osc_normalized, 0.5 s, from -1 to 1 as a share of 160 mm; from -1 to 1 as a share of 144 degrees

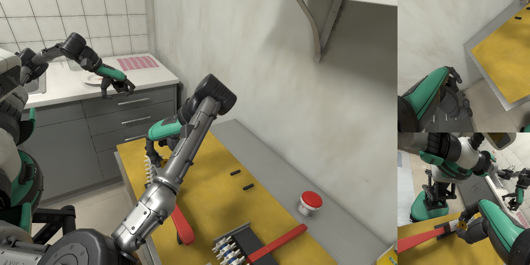R 433 -193 233, 0 0 -100, -70 71 0, 18, tips 16 28 124, 23 60 125, 6 62 125, -10 43 56, -22 42 51. L 417 219 210, 0 0 -100, -100 0 0, 28, tips 16 -17 107, 16 -77 107, 6 -44 74, -10 -40 66, -22 -39 60. Base. Camera 299 -564 613, 42 69 -59, 87 -49 6

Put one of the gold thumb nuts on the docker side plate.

[-0.057, -0.041, -0.002, 0.000, 0.000, 0.000, 0.94, -0.007, -0.001, -0.006, 0.000, 0.000, 0.000, 0.000, 0.000, 0.000, 0.000, 0.000, 0.000, 0.000, 0.000, 0.000, 0.000, 0.000, 0.000, 0.000, 0.000, 0.000, 0.42, 0.000, 0.000, 0.000, 0.000, 0.000, 0.000, 0.000, 0.000, 0.000, 0.000, 0.000, 0.000, 0.000, 0.000, 0.000, 0.000, 0.000, 0.000]
